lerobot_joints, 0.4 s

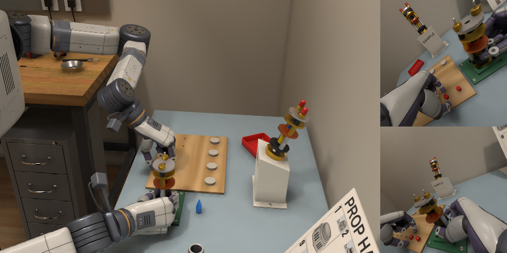R joints 19 49 -37 106 93 -18 28, 539 -107 864, 5 93 -36, 99 -1 12, 7, tips 22 31 124, 17 63 125, 6 43 72, -10 40 64, -21 39 58. L joints 78 29 -95 116 38 -85 91, 506 37 843, 2 0 -100, -100 0 -2, 13, tips 15 -26 124, 15 -67 125, 7 -43 69, -10 -40 61, -22 -39 56. Torso joints 629. Base. Camera 677 -840 1475, -9 86 -50, 99 11 1
{"right_j1.pos": 19.5, "right_j2.pos": 48.6, "right_j3.pos": -37.5, "right_j4.pos": 106.3, "right_j5.pos": 92.6, "right_j6.pos": -18.2, "right_j7.pos": 27.6, "right_grip.pos": 8, "right_thumb_x.pos": 21.8, "right_thumb_y.pos": 30.6, "right_thumb_z.pos": 123.8, "right_index_x.pos": 17.0, "right_index_y.pos": 62.6, "right_index_z.pos": 124.9, "right_middle_x.pos": 5.8, "right_middle_y.pos": 43.3, "right_middle_z.pos": 72.1, "right_ring_x.pos": -10.1, "right_ring_y.pos": 40.0, "right_ring_z.pos": 64.5, "right_little_x.pos": -21.1, "right_little_y.pos": 38.9, "right_little_z.pos": 58.2, "left_j1.pos": 78.1, "left_j2.pos": 28.6, "left_j3.pos": -94.6, "left_j4.pos": 116.0, "left_j5.pos": 37.8, "left_j6.pos": -85.4, "left_j7.pos": 91.5, "left_grip.pos": 14, "left_thumb_x.pos": 15.2, "left_thumb_y.pos": -26.4, "left_thumb_z.pos": 123.7, "left_index_x.pos": 15.2, "left_index_y.pos": -67.0, "left_index_z.pos": 124.7, "left_middle_x.pos": 6.9, "left_middle_y.pos": -42.8, "left_middle_z.pos": 69.2, "left_ring_x.pos": -9.9, "left_ring_y.pos": -40.1, "left_ring_z.pos": 61.2, "left_little_x.pos": -21.5, "left_little_y.pos": -39.1, "left_little_z.pos": 55.7, "t1.pos": 629.2, "forward.pos": 0.0, "left.pos": 0.0, "turn_left.pos": 0.0}

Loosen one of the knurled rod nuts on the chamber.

{"right_j1.pos": 19.5, "right_j2.pos": 48.1, "right_j3.pos": -38.2, "right_j4.pos": 105.2, "right_j5.pos": 92.0, "right_j6.pos": -18.8, "right_j7.pos": 27.4, "right_grip.pos": 9, "right_thumb_x.pos": 14.8, "right_thumb_y.pos": 29.6, "right_thumb_z.pos": 123.9, "right_index_x.pos": 15.0, "right_index_y.pos": 63.4, "right_index_z.pos": 125.1, "right_middle_x.pos": 6.2, "right_middle_y.pos": 43.4, "right_middle_z.pos": 71.9, "right_ring_x.pos": -10.3, "right_ring_y.pos": 40.2, "right_ring_z.pos": 64.3, "right_little_x.pos": -21.0, "right_little_y.pos": 39.3, "right_little_z.pos": 57.6, "left_j1.pos": 80.1, "left_j2.pos": 28.6, "left_j3.pos": -92.6, "left_j4.pos": 116.5, "left_j5.pos": 40.8, "left_j6.pos": -86.9, "left_j7.pos": 90.3, "left_grip.pos": 11, "left_thumb_x.pos": 14.9, "left_thumb_y.pos": -27.3, "left_thumb_z.pos": 124.4, "left_index_x.pos": 14.6, "left_index_y.pos": -64.9, "left_index_z.pos": 125.0, "left_middle_x.pos": 6.1, "left_middle_y.pos": -42.9, "left_middle_z.pos": 73.5, "left_ring_x.pos": -9.9, "left_ring_y.pos": -39.3, "left_ring_z.pos": 65.4, "left_little_x.pos": -20.6, "left_little_y.pos": -38.6, "left_little_z.pos": 57.9, "t1.pos": 628.8, "forward.pos": -0.1, "left.pos": 0.0, "turn_left.pos": 0.0}
